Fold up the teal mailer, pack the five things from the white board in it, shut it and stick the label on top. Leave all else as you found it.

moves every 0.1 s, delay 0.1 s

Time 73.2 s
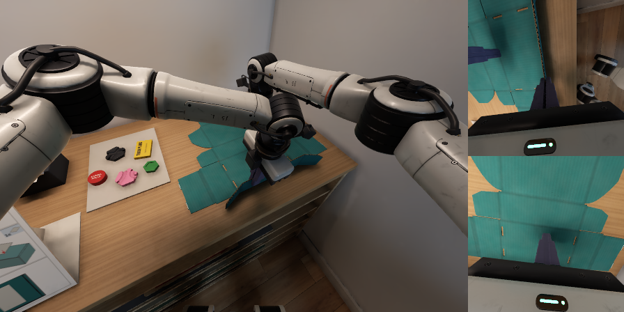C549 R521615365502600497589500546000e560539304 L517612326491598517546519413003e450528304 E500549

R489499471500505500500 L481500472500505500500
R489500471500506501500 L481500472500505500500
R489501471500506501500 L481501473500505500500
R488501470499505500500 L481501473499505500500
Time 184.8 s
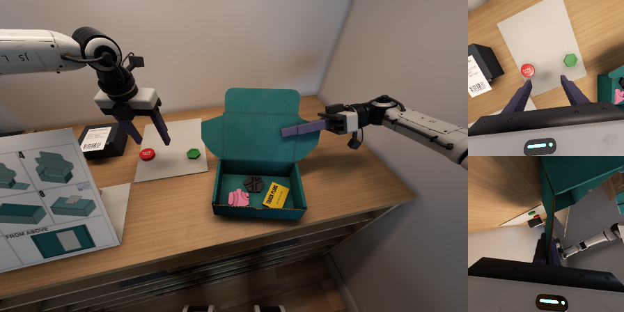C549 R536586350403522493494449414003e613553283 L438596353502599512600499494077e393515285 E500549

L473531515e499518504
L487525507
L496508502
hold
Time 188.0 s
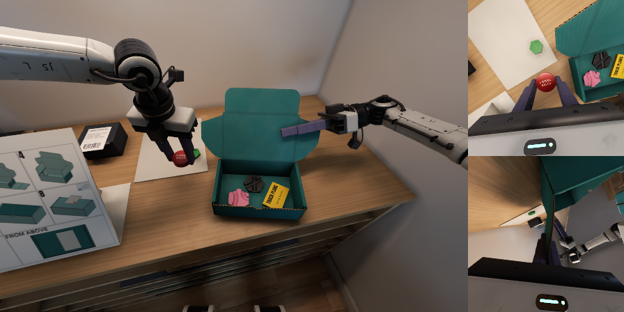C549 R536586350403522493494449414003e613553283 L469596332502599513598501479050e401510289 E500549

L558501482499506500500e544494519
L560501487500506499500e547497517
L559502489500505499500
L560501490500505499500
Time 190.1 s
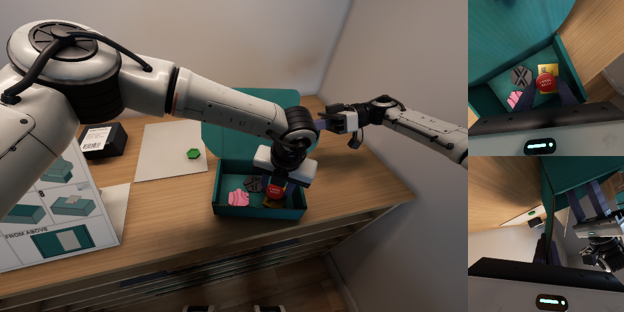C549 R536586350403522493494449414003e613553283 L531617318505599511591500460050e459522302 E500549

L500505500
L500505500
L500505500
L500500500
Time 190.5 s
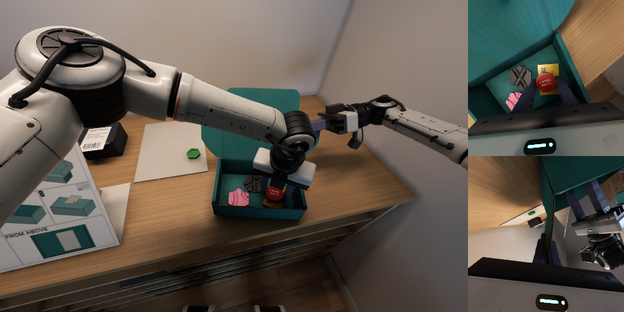C549 R536586350403522493494449414003e613553283 L532619319505599511591500460050e459524302 E500549

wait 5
L500500500500500500514
L500500500500500500510
hold
hold
L500499500
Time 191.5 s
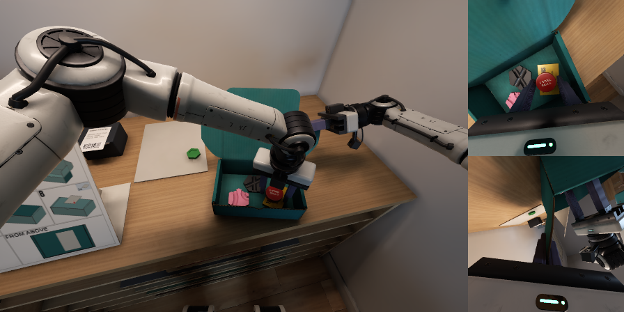C549 R536586350403522493494449414003e613553283 L532619319505599511591500460060e459524302 E500549

L500482499
L499458499
L492449500501504500500
L481456500501509499500
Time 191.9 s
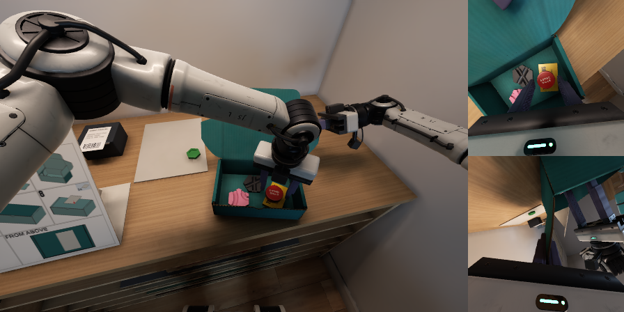C549 R536586350403522493494449414003e613553283 L531610318505599511591500460060e457519302 E500549

L467471502500516499500
L456487503500523499510
L450497503501526499500
L448499502501527499500
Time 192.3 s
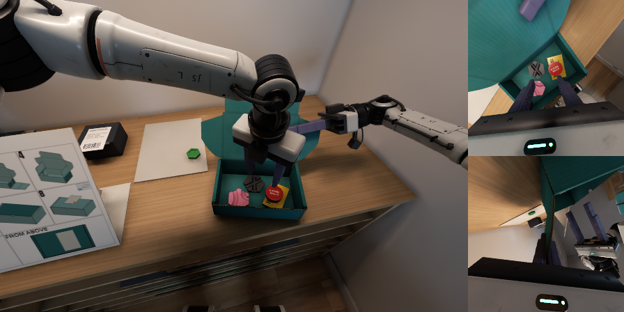C549 R536586350403522493494449414003e613553283 L518596319509599511580499439060e439512302 E500549

L447499502500527499500
L447500502500526499500
L449500504501526499500e449508481
L451500508501527499500e456509480
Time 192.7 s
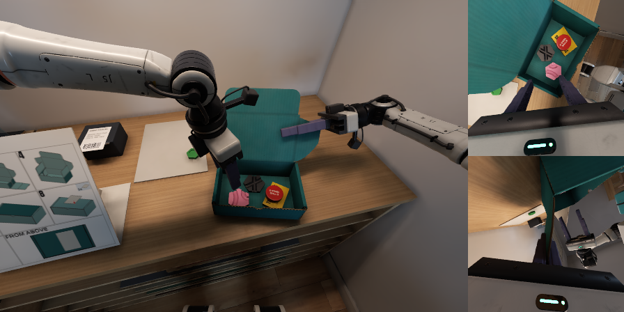C549 R536586350403522493494449414003e613553283 L495596320516598508549499413070e413515297 E500549

L456499519500524499500
L462500531500519500500
L471500544501515500500
L479500552501512500500
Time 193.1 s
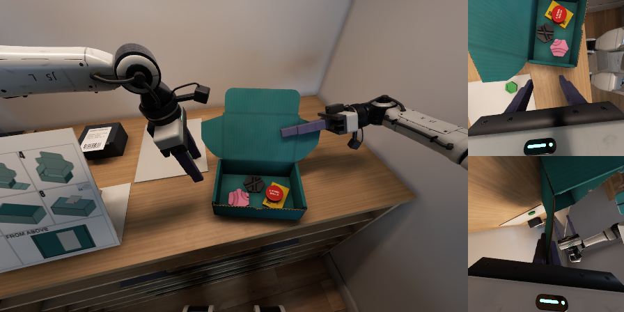C549 R536586350403522493494449414003e613553283 L476596329520598502516499401070e398520290 E500549

L483500556500511500500
L484500557501510500500
L487513547502508500500
L492530532502505501500
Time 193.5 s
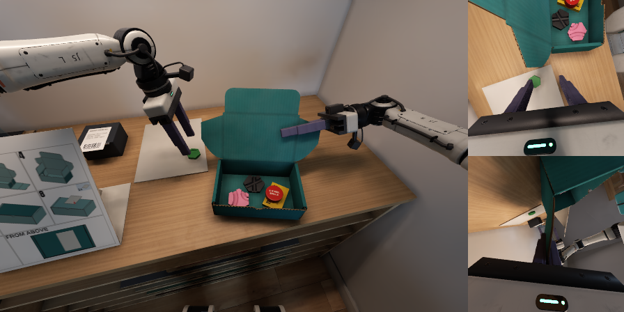C549 R536586350403522493494449414003e613553283 L467596352522598498499499400070e405525295 E500549

L496529518501503501500
L499513507
hold
hold
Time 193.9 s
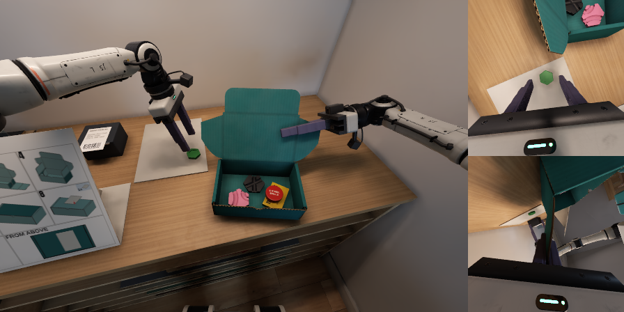C549 R536586350403522493494449414003e613553283 L465605361521598498493499400070e411531299 E500549

hold
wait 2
L501500500
hold
hold
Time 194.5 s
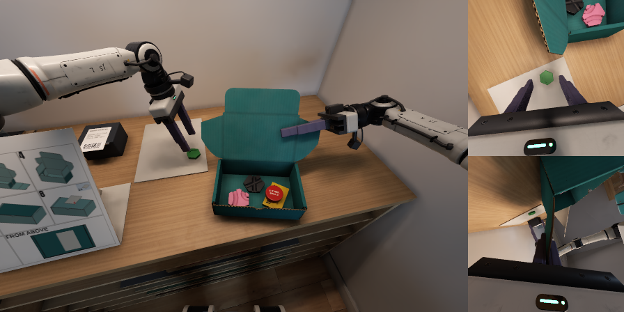C549 R536586350403522493494449414003e613553283 L465605361521598498494500400070e411531299 E500549

hold
L501514500500501500500
L501527500500502500500
L501531500500502500500
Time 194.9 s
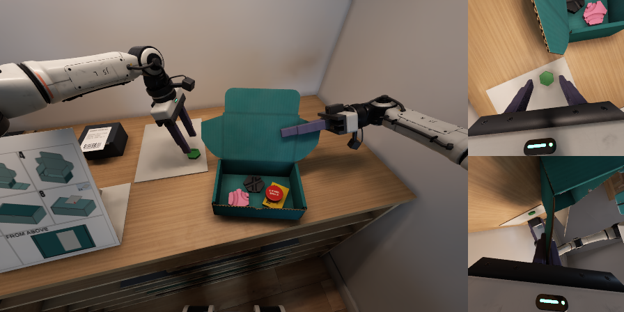C548 R536586350403522493494449414003e613553283 L465609361521598498492500400070e411532299 E500549

L500527500501502500500e503511502
L501520500e503508502
L500512500500501500460e502504500
L500506500500500500460
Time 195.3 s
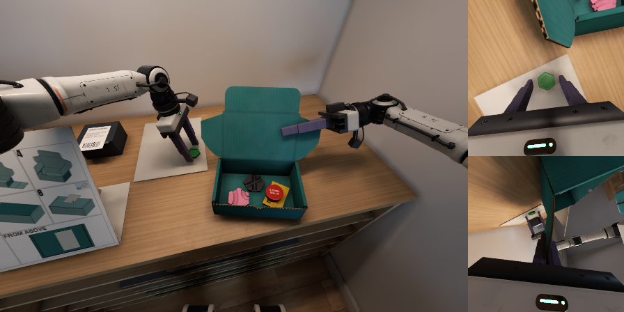C549 R536585350403522493494449414003e613553282 L466619361521598498490500400070e413536300 E500549

L500502500500500500460
L500501500500500500500
L500499500500500500460
L500499500500500500490
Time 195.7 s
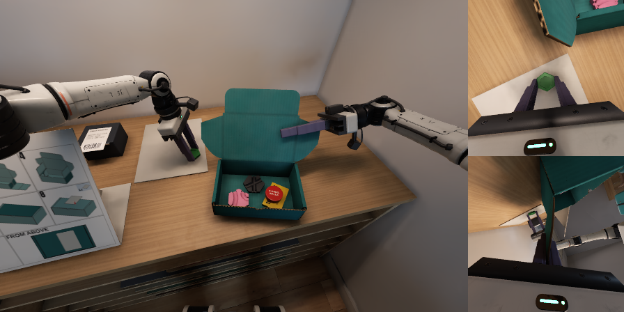C549 R536586350403522493494449414003e613553283 L466621361521598498490500401044e413538300 E500549

L500496500500500500490
L500474500500500500490
L500451499
L502443491500499500500
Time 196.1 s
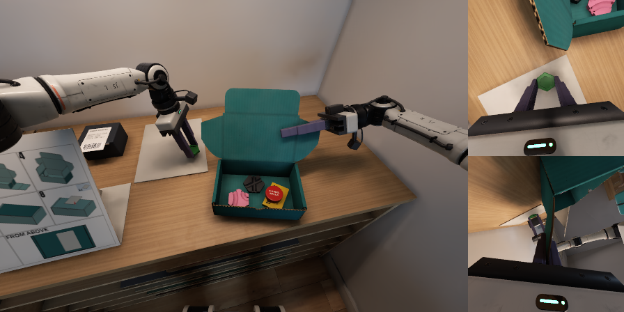C549 R536586350403522493494449414003e613553282 L466613361521598498490500400044e413536300 E500549

L504449480500497500500
L508468463499495500500
L511488448499493500500
L513499442499491499500e473488481
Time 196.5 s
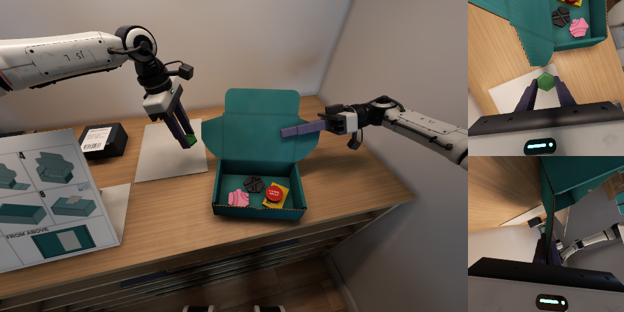C549 R536586350403522493494449414003e613553283 L468595349521598500496501400044e405525295 E500549

L515501443499490499500
L523502451498487500500
L533502463498483500500
L542503480499479500500
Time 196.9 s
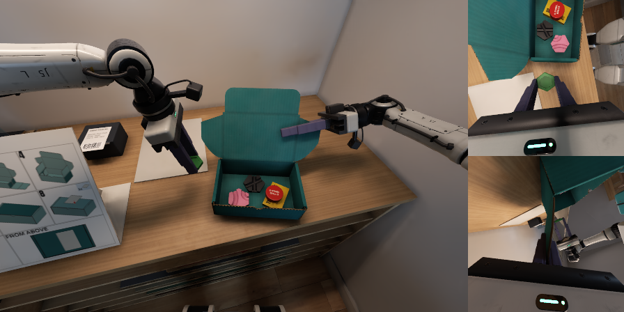C548 R536585350403522493494449414003e613553283 L477595327520598504514501401044e397520289 E500549

L547503496499475499500
L551503505500473499500
L552503509500472499500e553490519
L552503510501472499500e555490515
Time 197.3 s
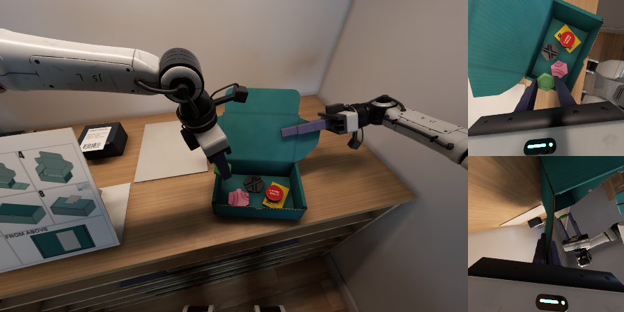C549 R536586350403522493494449414003e613553283 L498596325518598510550500413044e412516297 E500549

L549506509501474499500
L537517507501480499500
L523530505500488499500
L511538503500494499500
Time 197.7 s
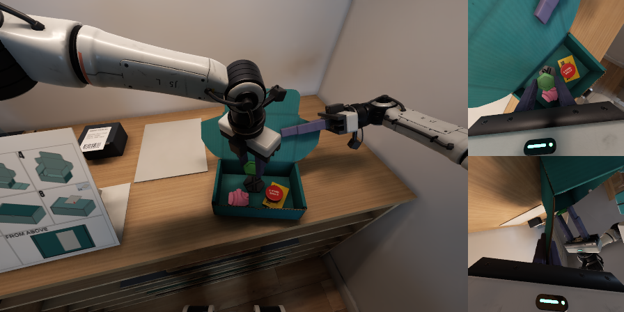C549 R536586350403522493494449414003e613553283 L516602328513598516576500435044e434515302 E500549

L503539501
L500525500501500500500
hold
hold
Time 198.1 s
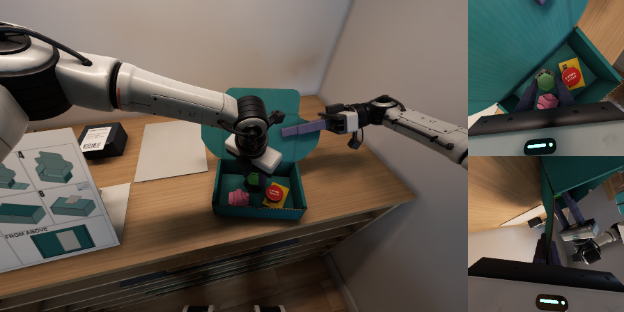C549 R536586350403522493494449414003e613553283 L518615329513598516578500437044e440523304 E500549

L499500501
hold
L500502500
L500504500
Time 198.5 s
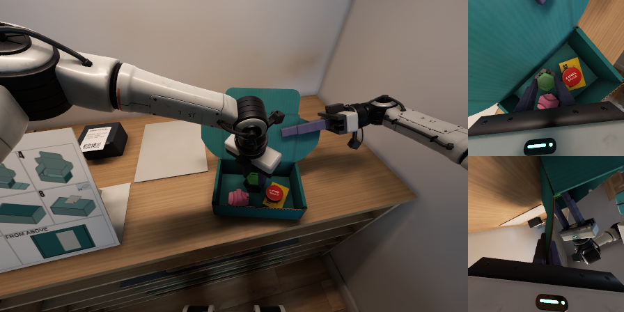C549 R536586350403522493494449414003e613553283 L518615329513598517578500437044e440523304 E500549

L500505500
L500505500
L501506500
L501506500
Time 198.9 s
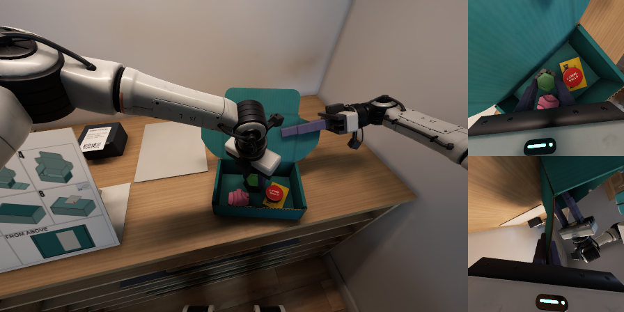C549 R536586350403522493494449414003e613553283 L518617329513598517578500437044e440524304 E500549

L500505500
L500504500
L500500500
hold
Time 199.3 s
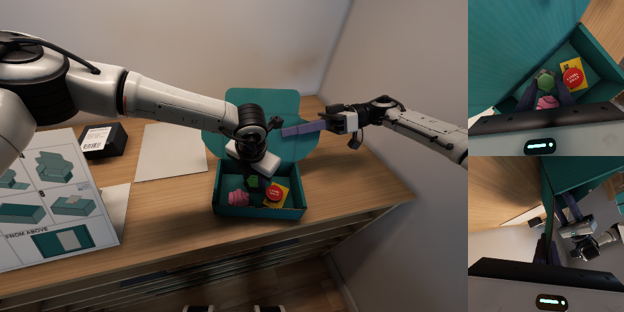C548 R536586350403522493494449414003e613553283 L518618329513598517578500437044e440525305 E500549

hold
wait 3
L499500500500500500514
L499500500500500500510
L500500500
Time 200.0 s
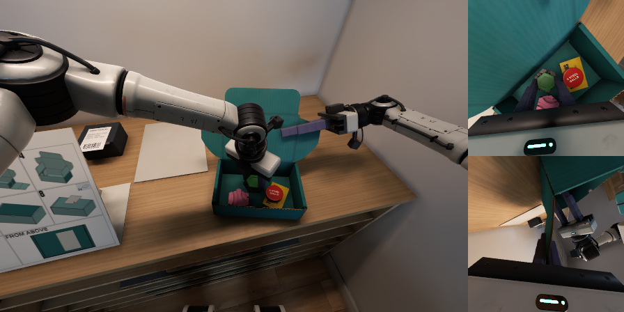C549 R536586350403522493494449414003e613553283 L518618329513598516578500437044e440525305 E500549

hold
hold
hold
L500494500
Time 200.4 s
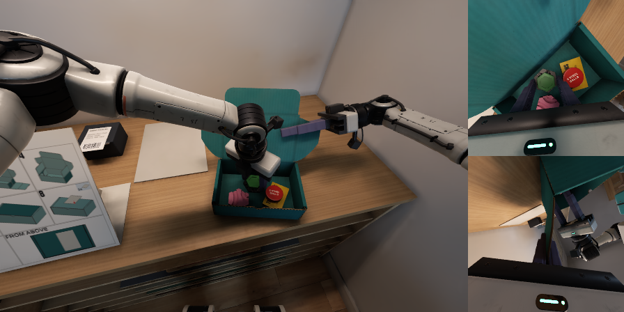C549 R536586350403522493494449414003e613553283 L518618329513598516578500437054e440525305 E500549

L500472500
L497451500500501499500
L488446498500504499500
L476452496500507498500
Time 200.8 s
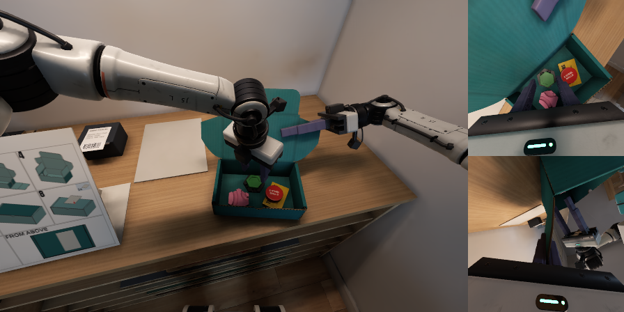C549 R536586350403522493494449414003e613553283 L517604329514598517577500436054e437519304 E500549

L462464494501511497500
L452474492501514495505
L448478490501516495500
L447478490501517495500e437503469
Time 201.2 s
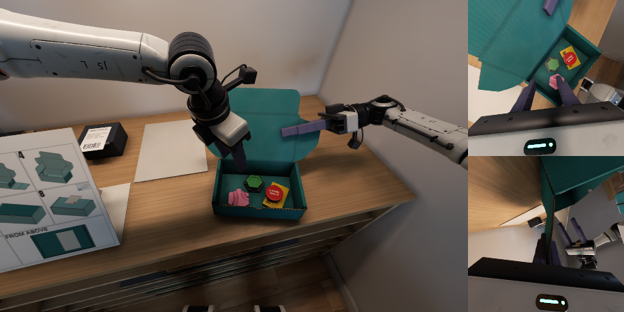C549 R536586350403522493494449414003e613553283 L499589326523596515564497424054e416513298 E500549

L448477493501517495500
R500500499502500500500 L452476497501517495497
R500497494508500499500 L463477505501521494500
R499495490514500499500 L475479513502524493500
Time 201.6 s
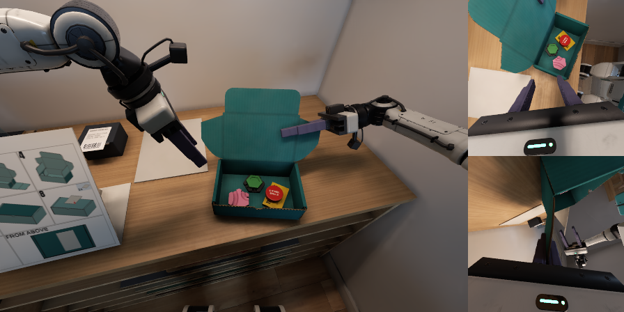C549 R536585350403523494494451413003e613553282 L478578324535593511542495409059e391516283 E500549

R500496488516500499500 L484480520502525493507
R500497488516500499500 L490483528502523493500
R500497488517499499500 L497490542502518494500
R499497487517499499500 L504496552502512496500
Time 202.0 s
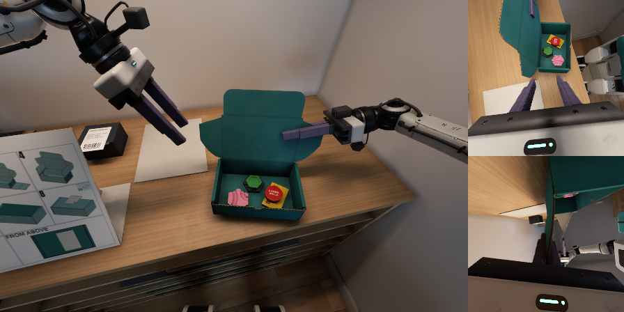C548 R535583345403525501493474404003e621552275 L472570335547588499507495400056e387521282 E500549

R500498488515499499500 L508501554501508498500e541501531
R500499489514499499500 L508502551501507499500e546500529
R500499492510499499500 L505502534502505499500
L502502513
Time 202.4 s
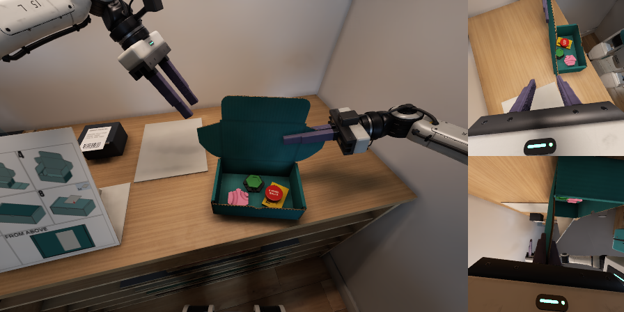C549 R535582340404526506493497400003e626551267 L475569356550586492493495400056e404522295 E500549

L500500503
hold
L501501500
L506511499
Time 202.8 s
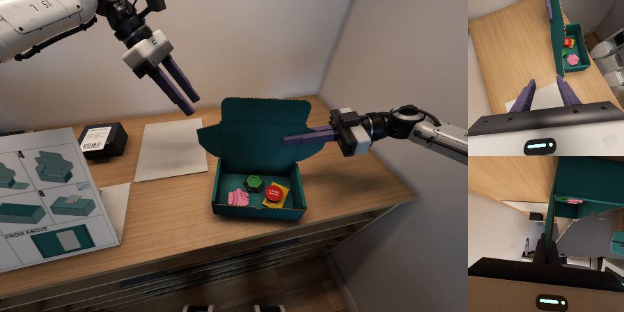C549 R535582339404526506493498400003e627551266 L475569358550586493493496400056e408522297 E500549

L513523498
L517530497501500500500
L517530495
L510519487
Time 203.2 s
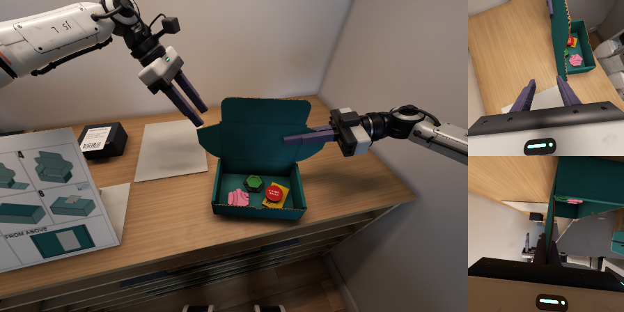C549 R535582339404526506493498400003e627551266 L481579357550587494492497400056e408526297 E500549

L502506478
L499500474
R500500500 L501499474
L507499476
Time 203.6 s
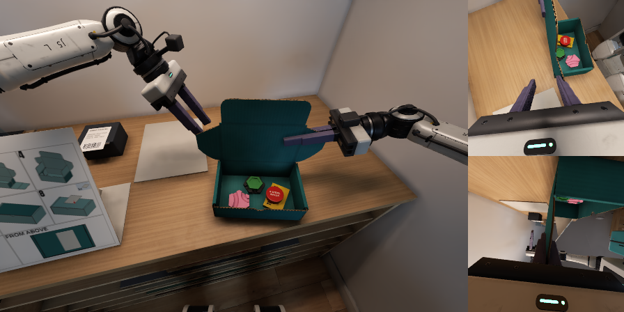C548 R535582339403526504495498400003e627551267 L482582348550587495493498400055e402528294 E500549

L512499478
L517499484e501495500
L520500489
L521500495
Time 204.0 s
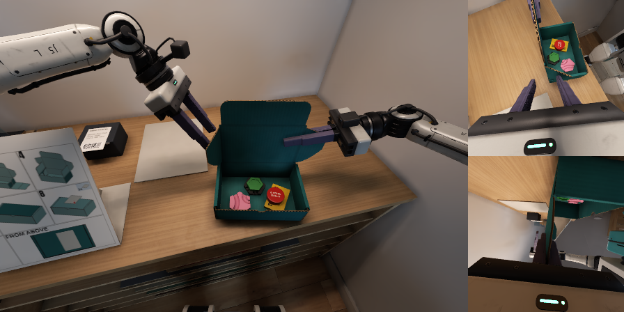C549 R535583338403526503496498400003e626552267 L488583340550587495493498400055e399527292 E500549

L519500500
L519500506
L518500508
L515500507
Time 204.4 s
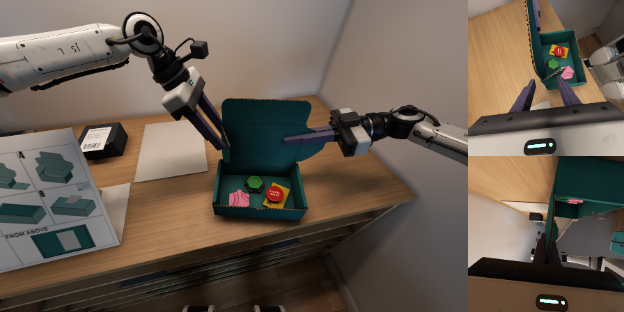C548 R535583339404526506493498400003e627551266 L496583341550587494492497400056e404526295 E500549

L512500504
L510500502
L510500501
L507500501
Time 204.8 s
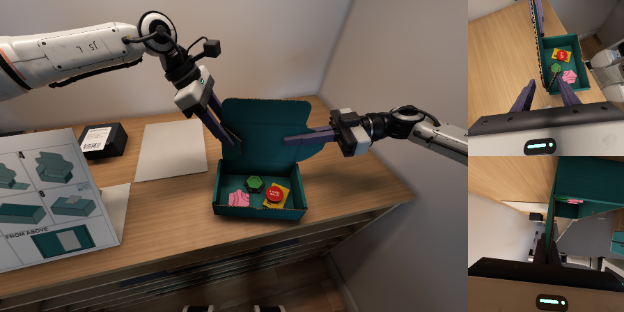C549 R535583339404526506493498400003e627551266 L501583342550587494492497400056e409526298 E500549

hold
hold
L500499500501500500460
L500500500501500500460
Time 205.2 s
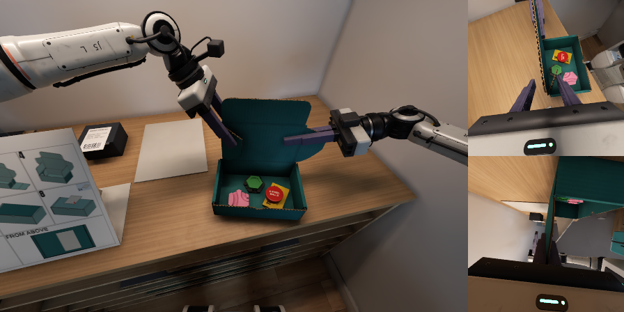C549 R535583339404526506493498400003e627551266 L502583342550587494492497400056e411526298 E500549

L500500500500500500460
hold
L500500501500500500460
L499500501500500500471
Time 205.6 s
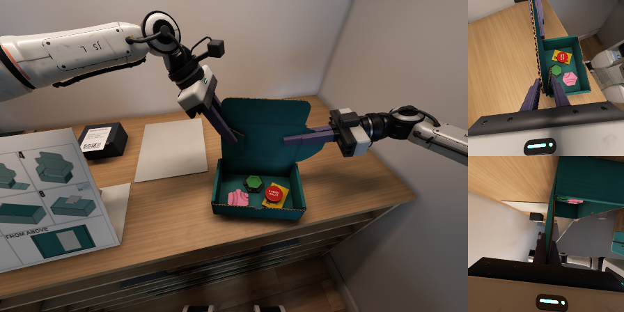C549 R535583339404526507493498400003e627551266 L502583342550587494492498400019e411526298 E500549

hold
hold
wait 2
R500500498500499500540
R500500498500499500540
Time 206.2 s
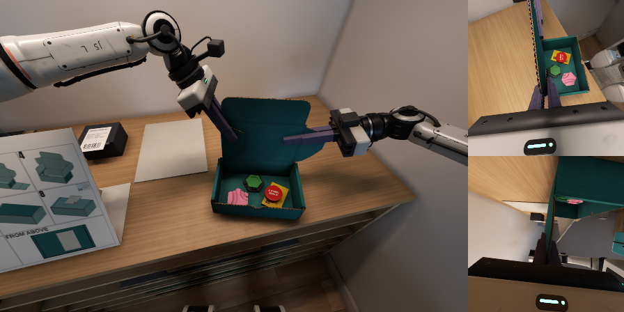C549 R535583340404526507492498400003e627551266 L502583342550587493491497400008e411526299 E500549

R500500498500498500540
R500500498500498500540
R500500498500499500540
R500500500500500500527
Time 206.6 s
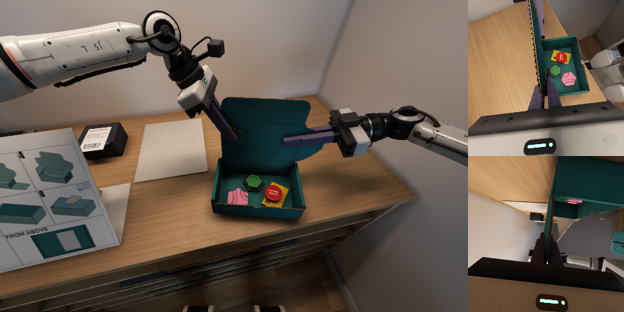C549 R535583339404526506493498400019e627551266 L502583342550587493492497400008e411526299 E500549

hold
hold
R509496500500500497500
R529485499499500491500
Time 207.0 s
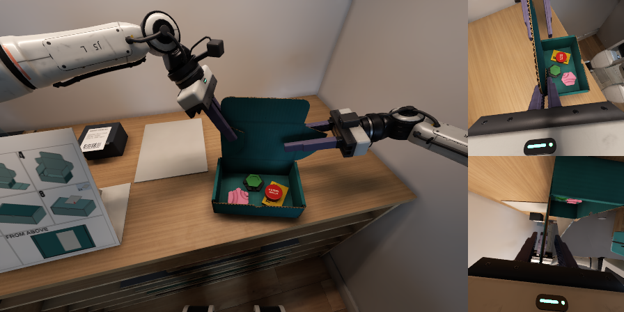C549 R535583339404526506493498400046e627551266 L502583342550587493492497400008e411526298 E500549

R546476497499501487500
R552473496499501485500
R548477498499501483500
R537484505498500480500
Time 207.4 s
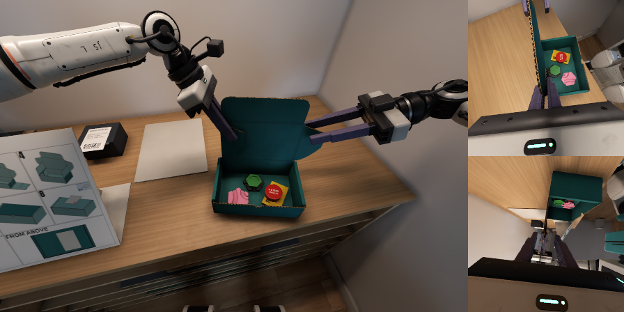C548 R552574338410542507491498400046e632542260 L502583342550587494492497400008e411526299 E500549

R525493511498500478500
R511503518498500475500
R503509522497499473500
R501510524497499473500
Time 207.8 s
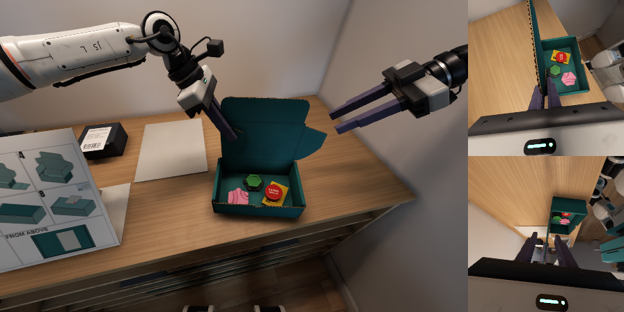C548 R564570342428569506490499401046e629535266 L502583342550587494492497400008e411526299 E500549

R499512520498500477510
R494516510500500487500
R490520502
R489522499
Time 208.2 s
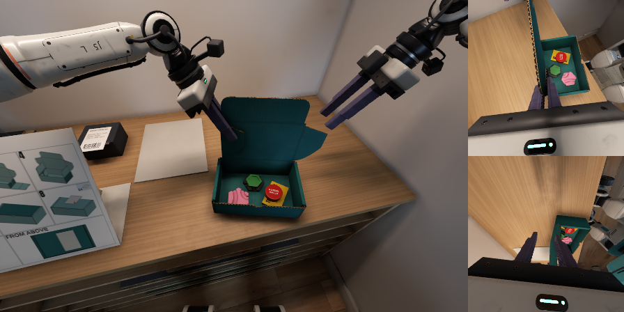C549 R563576350453588503490498400046e620529278 L502583342550587493492497400008e411526298 E500549

R490518495500500503500
R494509484501500508500
R496502475501500512500
R495500473501500515500e523508469
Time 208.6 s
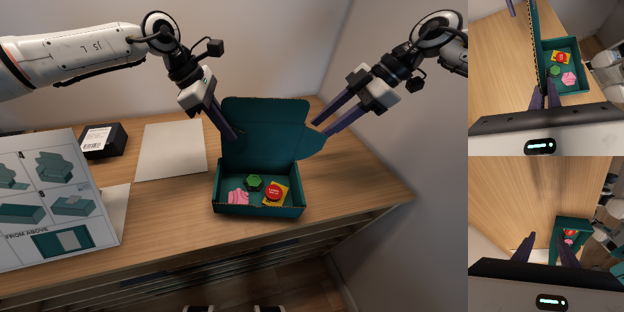C549 R559583347449586504490499400056e623533275 L502583342550586493492497400008e411526298 E500549

R491499476501500515500
R486499479501500513500
R481499483500499511500
R478499489500499511500
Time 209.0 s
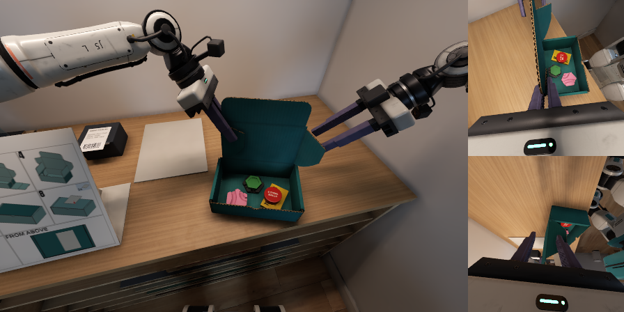C549 R556583337432573507489499401055e630536263 L502583341549587492489497401009e411526299 E500549

R478499496501499510500
R480500502501499510500
R481500507500500510500
R483500511500500510500
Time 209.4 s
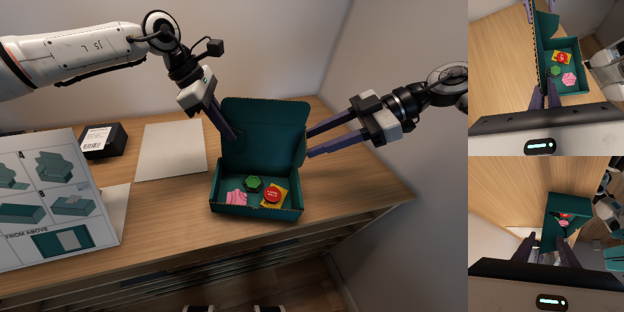C548 R547583335422562507490499400056e631540262 L502583342549587493490497401008e411526299 E500549

R486500511501500508500
R489500507
R491500503
R492500502
